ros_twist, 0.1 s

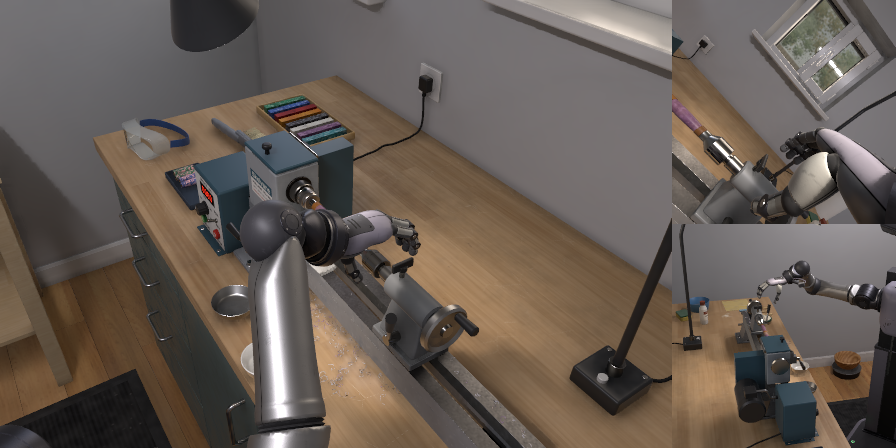R 448 -479 298, 31 -26 -91, 63 -66 40, 63, tips 13 1 104, 18 77 105, 3 76 105, -10 78 102. Camera -163 -558 817, 78 18 -60, 22 -98 0

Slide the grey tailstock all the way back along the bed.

twist: {linear: {x: -0.009, y: -0.042, z: -0.015}, angular: {x: -0.08, y: 0.04, z: 0.02}}
gripper: {position: 0.062}
thumb: {thumb_x: 0.000, thumb_y: 0.000, thumb_z: 0.000}
index: {index_x: 0.000, index_y: 0.000, index_z: 0.000}
middle: {middle_x: 0.000, middle_y: 0.000, middle_z: 0.000}
ring: {ring_x: 0.000, ring_y: 0.000, ring_z: 0.000}
